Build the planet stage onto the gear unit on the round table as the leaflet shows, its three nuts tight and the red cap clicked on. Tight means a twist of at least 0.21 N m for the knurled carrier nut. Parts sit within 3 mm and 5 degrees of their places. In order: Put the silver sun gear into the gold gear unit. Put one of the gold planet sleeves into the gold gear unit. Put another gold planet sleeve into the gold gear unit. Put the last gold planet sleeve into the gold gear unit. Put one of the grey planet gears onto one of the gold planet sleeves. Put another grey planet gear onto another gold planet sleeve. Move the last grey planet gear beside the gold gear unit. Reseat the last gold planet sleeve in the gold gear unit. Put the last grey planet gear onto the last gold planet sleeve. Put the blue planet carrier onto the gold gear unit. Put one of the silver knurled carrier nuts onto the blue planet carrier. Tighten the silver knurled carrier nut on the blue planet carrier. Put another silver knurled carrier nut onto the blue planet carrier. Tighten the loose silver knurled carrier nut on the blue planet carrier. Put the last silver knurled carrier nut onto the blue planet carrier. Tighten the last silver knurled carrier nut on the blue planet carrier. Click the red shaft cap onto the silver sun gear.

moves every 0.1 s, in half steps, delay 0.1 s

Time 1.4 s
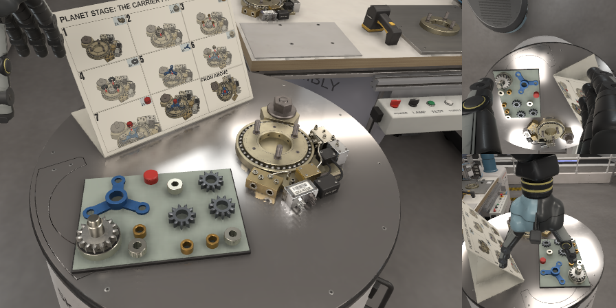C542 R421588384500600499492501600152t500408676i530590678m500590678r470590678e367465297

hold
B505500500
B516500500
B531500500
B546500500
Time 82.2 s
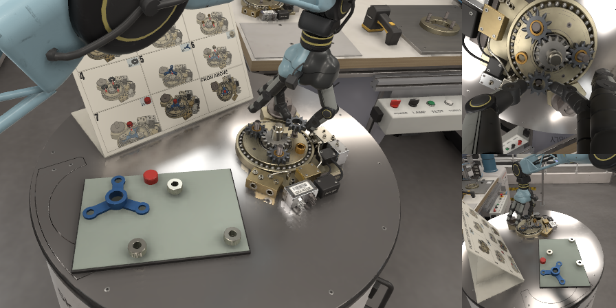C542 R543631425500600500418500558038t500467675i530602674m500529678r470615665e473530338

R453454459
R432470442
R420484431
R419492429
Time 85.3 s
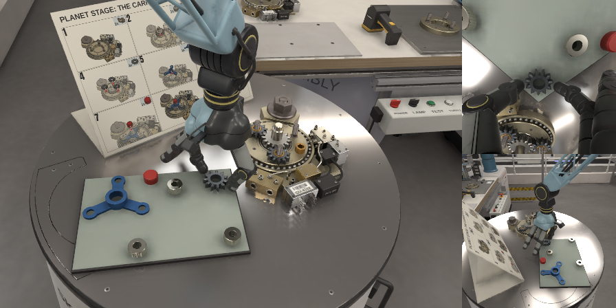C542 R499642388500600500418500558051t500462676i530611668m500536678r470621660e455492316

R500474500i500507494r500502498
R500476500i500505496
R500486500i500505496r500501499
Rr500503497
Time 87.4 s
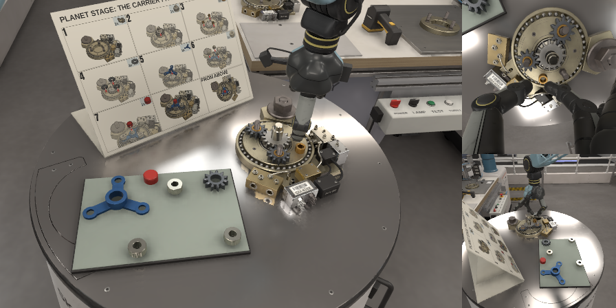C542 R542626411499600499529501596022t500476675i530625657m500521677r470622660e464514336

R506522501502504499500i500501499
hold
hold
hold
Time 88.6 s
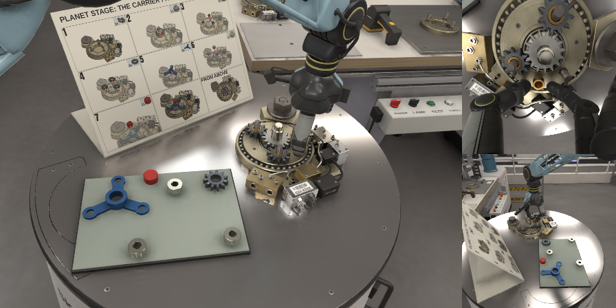C542 R544637412500600500535500594026t500474676i530623658m500524678r470625657e467521339

R500508500
hold
hold
Rt500502500i500501499m500496500
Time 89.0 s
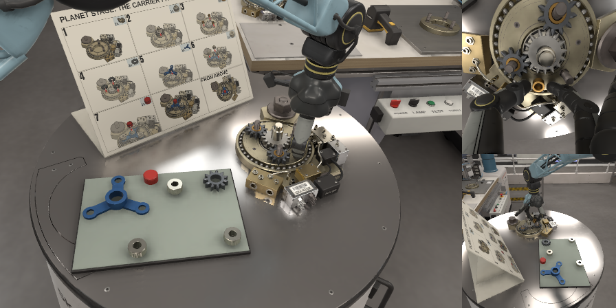C542 R544639412500600500535500594026t500474675i530623658m500524678r470625657e467522339

Rt500504500m500495500
Rm500495500
Rt500504500m500496500
Rt500503499m500493498r500499501
Rt500513495i500499501m500478491r500494505
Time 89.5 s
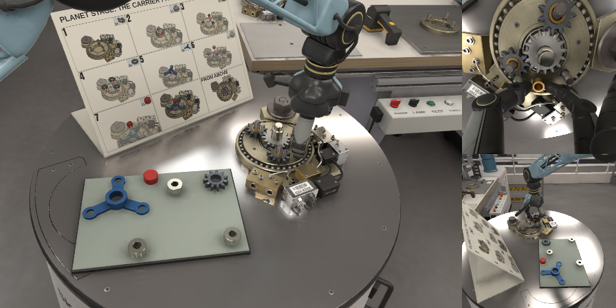C542 R544639412500600500535500594020t500476676i530622659m500520678r470625657e467522339

Rt500522490i500495504m500466482r500493506
R500502500t500521491i500491507m500469484r500492506
R500488500t500520492i500491507m500470485r500492506
R499462498t500521492i500492506m500469485r500492506
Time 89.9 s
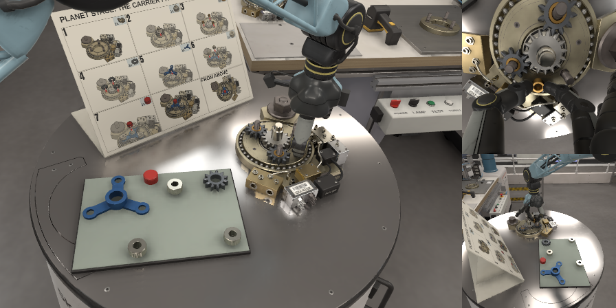C542 R544639412500600500535500594016t500478675i530617663m500517677r470618662e467522339

R498430501500490500500i500492505m500468484r500492505
R497406507500476500500i500493504r500492505
R498410516500456500500i500494504r500492505
R498434523500440500500t500520492i500493504m500469485r500492505
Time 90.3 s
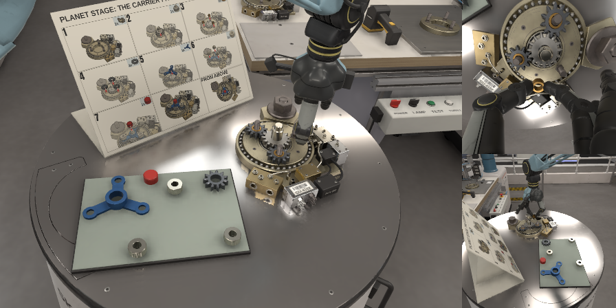C542 R544627412500600500528500596015t500478675i530607670m500517677r470608669e465517337

R495462525498430501500r500492505
R496480527498426501500t500519492i500497501m500470485r500493504
R496492527500424500500i500497501
R496502527500426500500
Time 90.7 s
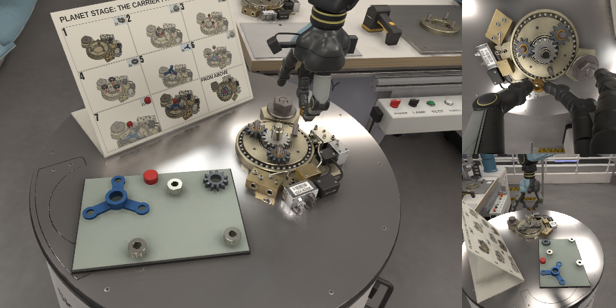C542 R543617417500600500481500598015t500478675i530600674m500517677r470599675e467518336

R496514527499428498500i500496502m500471486
R496532527499428498500i500496502
R496550519500444500500
R499558510502470499500
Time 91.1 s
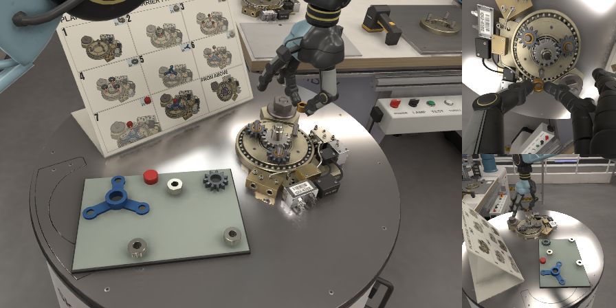C542 R542620423500600499434501575016t500478675i530597675m500517677r470597676e469523337

R501548502502490499500
R498524501
hold
hold
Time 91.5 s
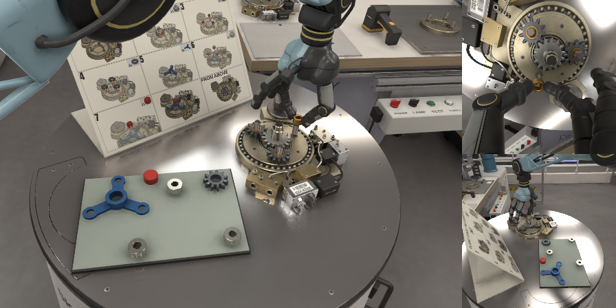C542 R542629424500600500424500565016t500478675i530595676m500517677r470597676e472527338

hold
hold
Ri500508496r500509495
Ri500516491r500516491
Ri500516491r500515491
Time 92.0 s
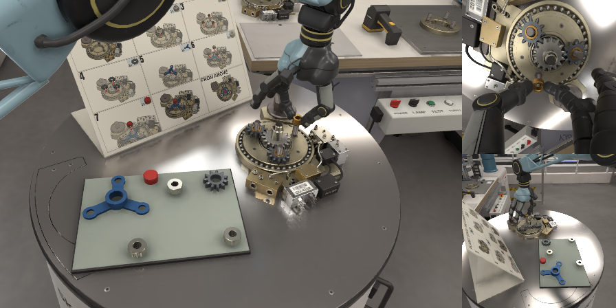C542 R542629425500600500425500566016t500478675i530599674m500517677r470601674e471527338

Ri500515490r500514490
Ri500515489r500510492
Ri500513489r500511491
Ri500509492r500509492
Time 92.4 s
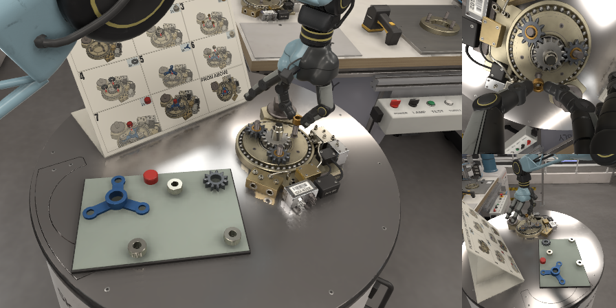C542 R542629425500600500425500566016t500478675i530620661m500517677r470619662e471527338

Ri500504496
hold
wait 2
R500502500
R500504500
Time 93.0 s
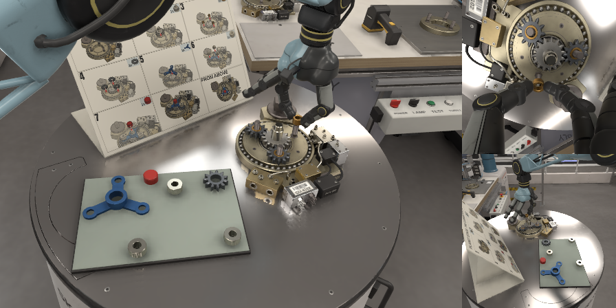C542 R542629425500600500425500566016t500478675i530623658m500517677r470626655e471527338

R500506500
R500506500
R500506500
R500506500
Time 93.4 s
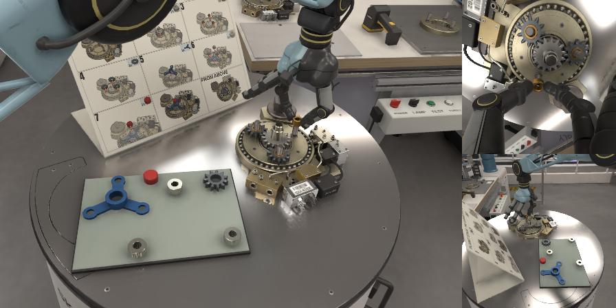C542 R542630425500600500425500566016t500478675i530623658m500517677r470626655e472528338

R499506498
R499506498
R500506500
R500508500
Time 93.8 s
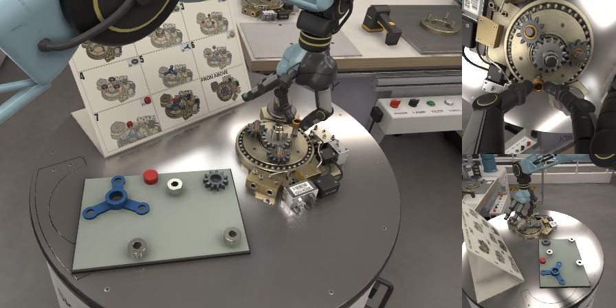C542 R542632425500600500425500566016t500478675i530623658m500517677r470626655e472528339

R500510500
R500510500
R500510500
R500510500
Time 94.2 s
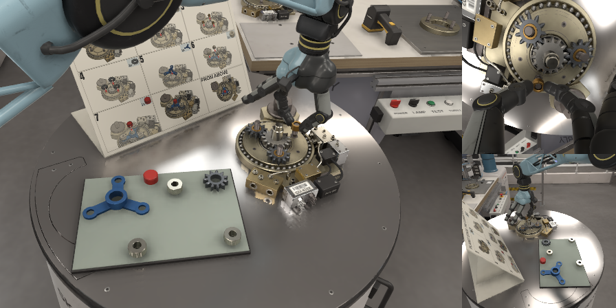C542 R542634425500600500425500566016t500478675i530623658m500517677r470626655e472529339

R500510500
R500510500
R500510500
R500510500
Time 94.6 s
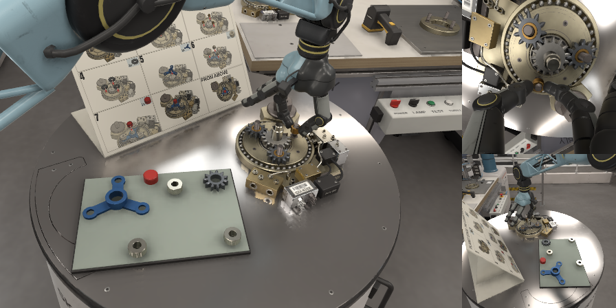C542 R542636425500600500425500566016t500478675i530623658m500517677r470626655e473530339

R500512500
R500512500
R500510500
R500508500
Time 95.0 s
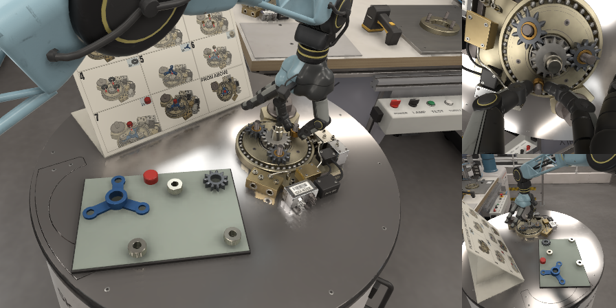C542 R542638425500600500425500566016t500478675i530623658m500517677r470626655e473531339

R500510500
R500500500
hold
hold
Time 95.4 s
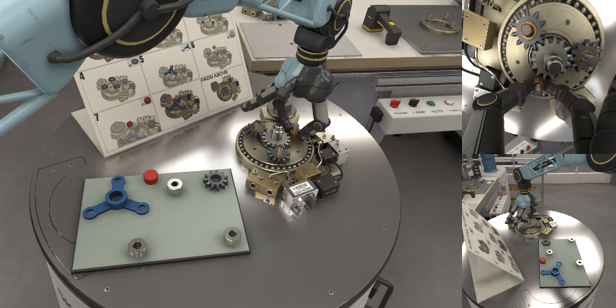C542 R542639425500600500425500566016t500478675i530623658m500517677r470626655e473531340

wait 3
Rt500518493i500504496m500472487
Rt500509497i500502498m500486495
Rt500499500i500501500m500499500
Rm500501500
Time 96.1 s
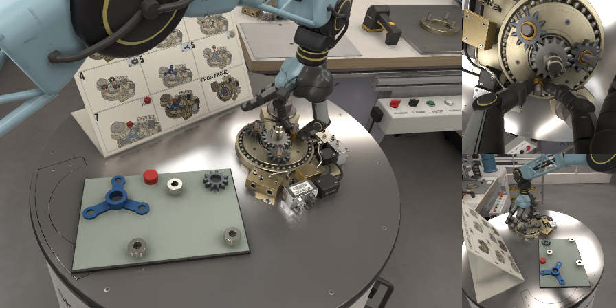C542 R542639425500600500425500566016t500478675i530624658m500517678r470626655e473531339

hold
Rt500500499i500499501m500501500
Rt500499500i500501500m500501500
Rt500497500m500503500
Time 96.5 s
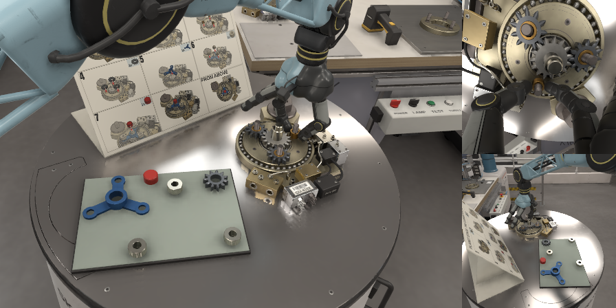C542 R542639425500600500425500566020t500476675i530624658m500519678r470626655e473531339

Rm500504500
Rt500497500
Rm500503500
R501498497i500501499
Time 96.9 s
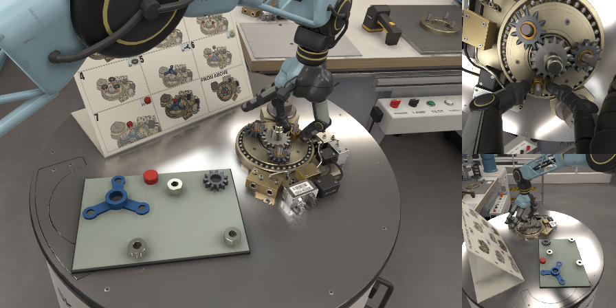C542 R542639425500600500425500566025t500474675i530623659m500522677r470626655e473531340

R499494498
R500486500
R500480500t500501500i500502498m500501500r500499501
R500476500t500501501i500503497
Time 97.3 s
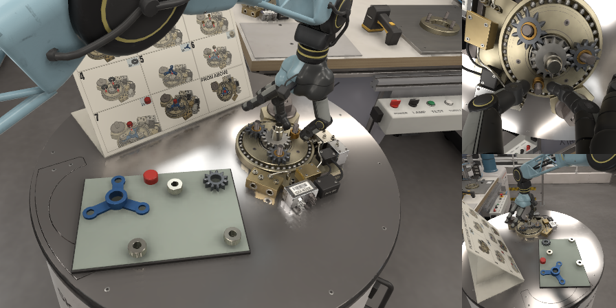C542 R542637425500600500425500566028t500473675i530622660m500523677r470626655e473531339

R499472498m500501501
R499476498t500500501i500504496
hold
Ri500505496
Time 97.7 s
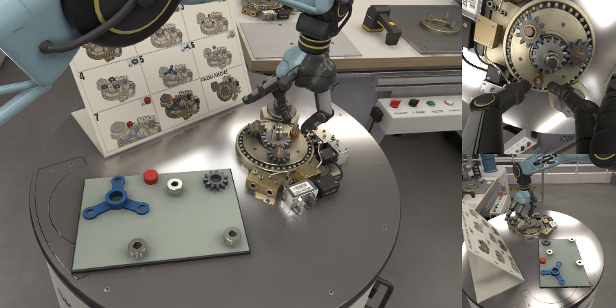C542 R542633424500600500425500566028t500473676i530621660m500525678r470625656e472528339

Ri500503497
R500498500i500503497
R500482500t500497500m500503500
R499458498t500493500m500507500
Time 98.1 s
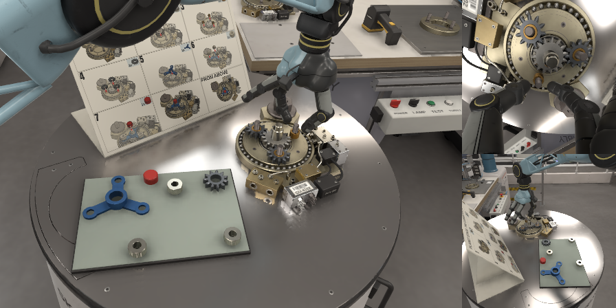C542 R542633425500600500425500566029t500473676i530624657m500525678r470625656e472528339

R482438483500498500500t500490500m500510500
R453432459498496501500t500489500m500511500e478418452
R428442440500496500500
R415458427500496500500
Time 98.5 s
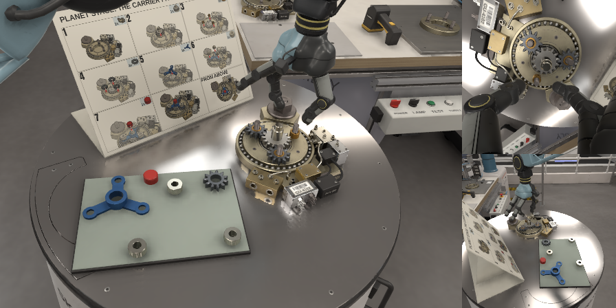C542 R537621420500600500423500564049t500463676i530625657m500536678r470625656e469519334

R409480422499494503500
R408494420499494503500
R407508418499494503500
R405518419498494501500
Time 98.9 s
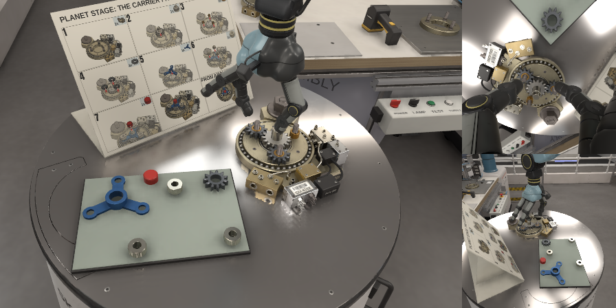C542 R518617404501600501421500561055t500460676i530625657m500538678r470625656e460498320

R411538425
R423560436498496504500
R447572454498496504500
R474572476
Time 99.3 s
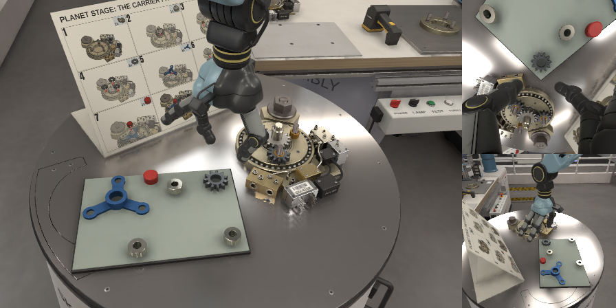C542 R501626390500600500419500559055t500460676i530625657m500538678r470625656e451487312

R493552493
R500526500
hold
hold
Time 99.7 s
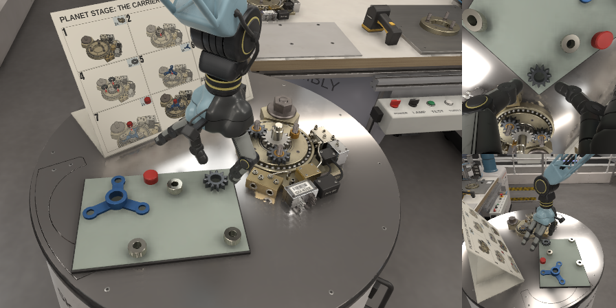C542 R499635388500600499419500558055t500460676i530625657m500538678r470625656e454489313

hold
R500512500
R497524499503500501500
R497530499
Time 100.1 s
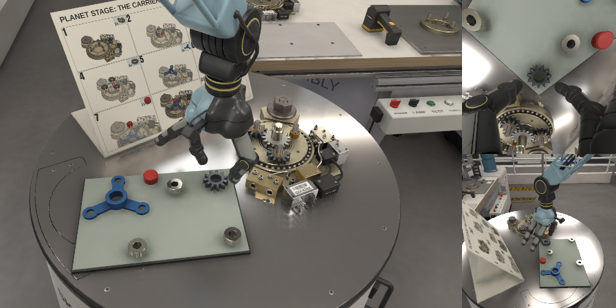C542 R499636388500600500419500558055t500460676i530625657m500538678r470625656e454490314

R499526498
R499520498
R499514498
R500508500
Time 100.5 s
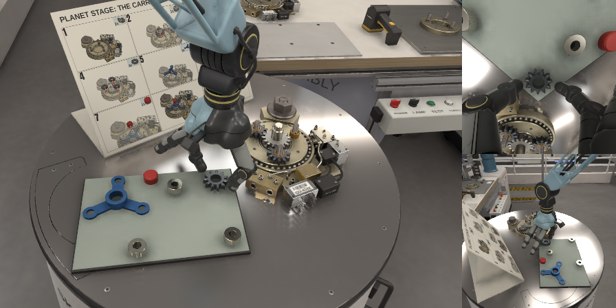C542 R499641388499600501419499558055t500460676i530625657m500538678r470625656e456492315

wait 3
R499502498
hold
hold
Rt500504500m500496500
Rt500505500m500494500
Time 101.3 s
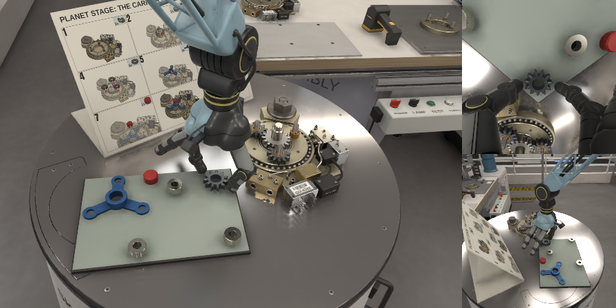C542 R499642388500600501419499558055t500460676i530625657m500538678r470625656e456492315

hold
Rt500506500m500494500
Rt500506500m500495500
hold
Rt500505499i500499501m500492498r500499501
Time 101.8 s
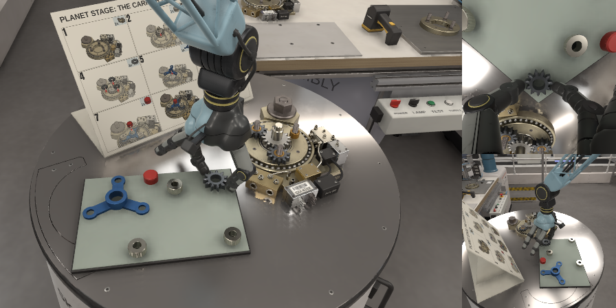C542 R499642388500600501419499558044t500464676i530625657m500532679r470625656e456492315

R500504500t500514496i500494505m500478493r500494505
Rt500523492i500493506m500467486r500493506
Rt500517495i500492506m500477492r500493506
R497502499t500512497i500492506m500484495r500492506
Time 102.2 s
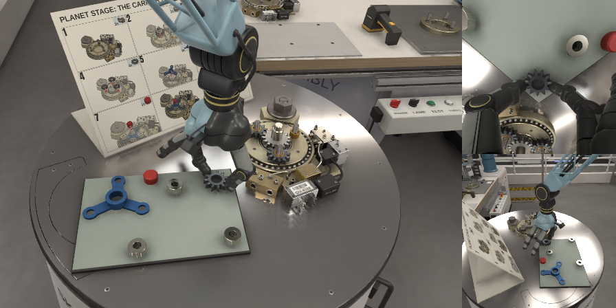C542 R499642388500600500419500558038t500466676i530619661m500527677r470620661e456492315

R497498499i500492506r500492506
R497496499i500492505r500492506
R500490500i500492505r500492505
R500484500i500492505r500492505
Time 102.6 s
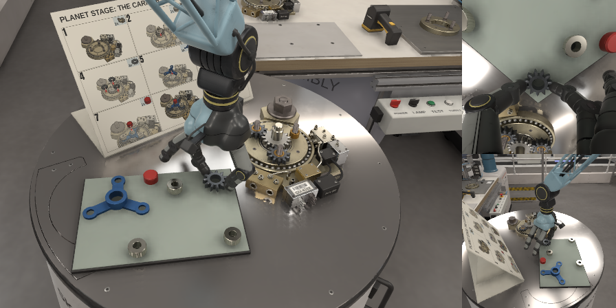C542 R499642388500600501419499558039t500466676i530609668m500528677r470611668e456492315

R500480500i500492505r500492505
R500486500i500492505r500492505
Ri500493504
R500498500
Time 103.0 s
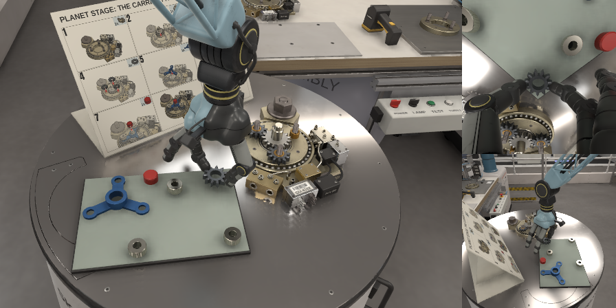C542 R499639388499600501419499558039t500466676i530600674m500528677r470601674e455491314

hold
hold
hold
R502484499
R503468501
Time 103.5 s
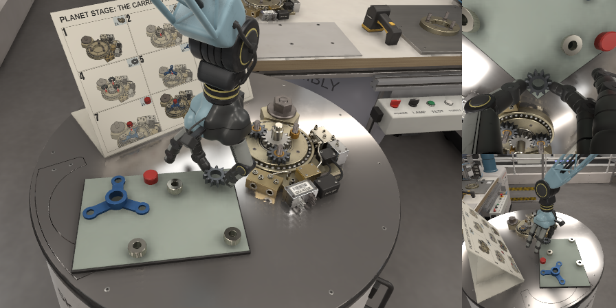C542 R499639388499600501419499558039t500466676i530597676m500528677r470599675e455491314

R511448509
R524442522
R551442543
R568450558
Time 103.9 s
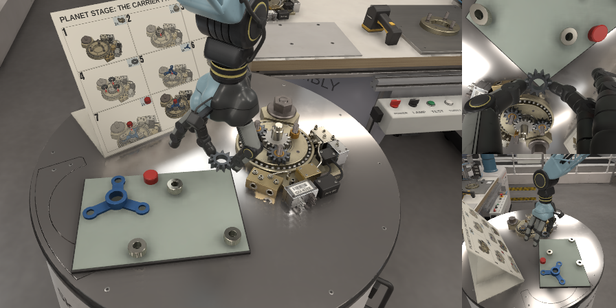C542 R502628391499600501419499558039t500466676i530597676m500528677r470599675e454489312

R582462568
R585474573
R588486573499500498500
R588494573
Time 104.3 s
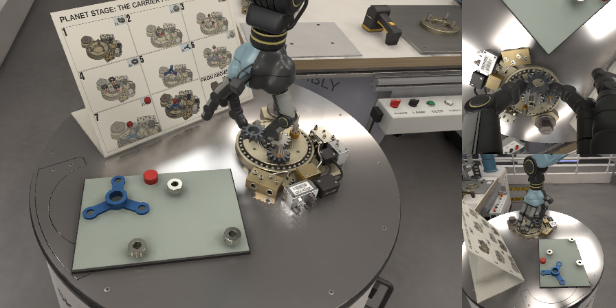C542 R519621405499600500419499558039t500466676i530597676m500528677r470599675e460497318

R588502573
R585508573
R577520564
R560530554
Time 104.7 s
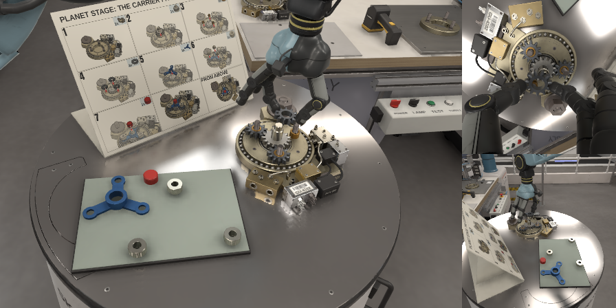C542 R536622420499600500419499558039t500466676i530597676m500528677r470599675e470515330

R536538531
R515536512
R502522499
hold
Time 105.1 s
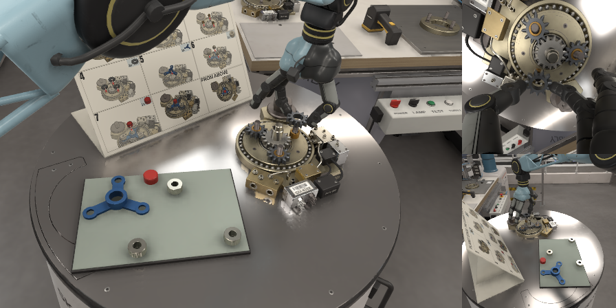C542 R543629426499600500419499558039t500466676i530597676m500528677r470599675e474530337

hold
hold
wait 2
R499500498
hold
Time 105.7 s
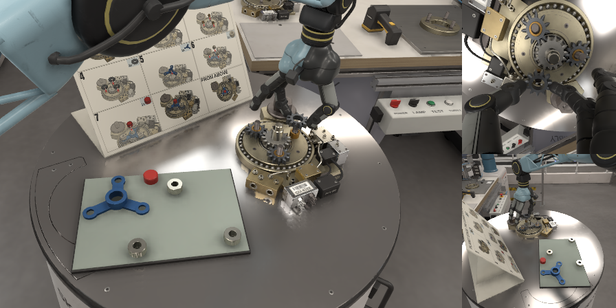C542 R543630425500600500419500558039t500466676i530597676m500528677r470599675e474529337

hold
hold
Rt500512496i500514492r500512493
Ri500516491r500515490
Ri500515490r500515490
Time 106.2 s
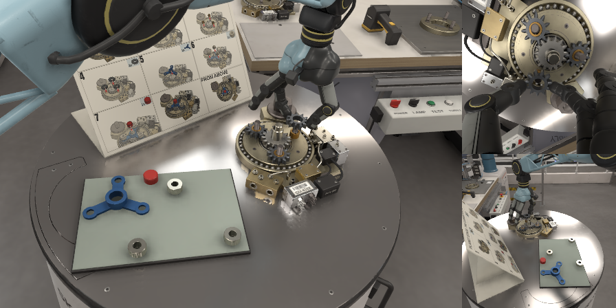C542 R543630425500600500419500558039t500466676i530604672m500528677r470605672e474529337

Ri500513491r500513490
Ri500510492r500514489
Ri500512490r500511491
Rt500512497
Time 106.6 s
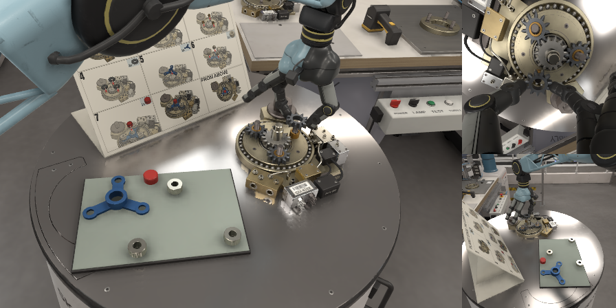C542 R543630425500600500419500558039t500466675i530620661m500528677r470623659e474529337

hold
hold
R502498499500498500500
R500500500
R500504500500498500500
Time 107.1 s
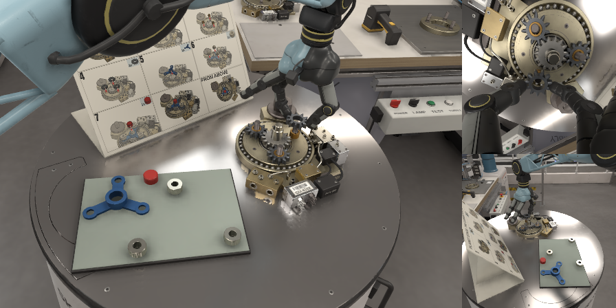C542 R543630425500600500418500558039t500466675i530626656m500528677r470626656e474529337

R500508500
R500508500
R500508500
R500508500
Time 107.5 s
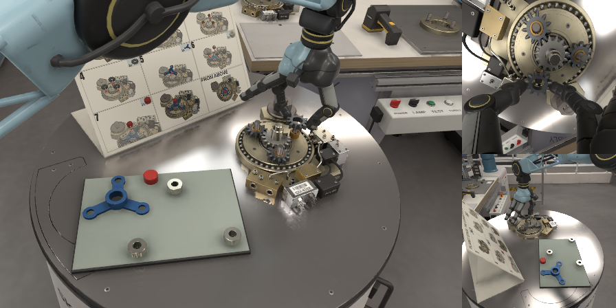C542 R543631426500600500418500557039t500466675i530626656m500528677r470626656e474530337

R500510500
R500510500
R499508498
R499506498
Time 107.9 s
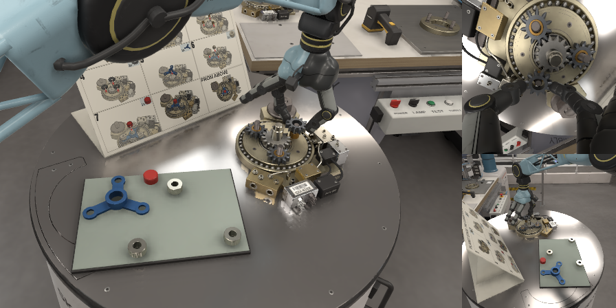C542 R543633426500600500418500557039t500466675i530626656m500528677r470626656e475531338

R501508497
R502508499
R500506500
R500502500
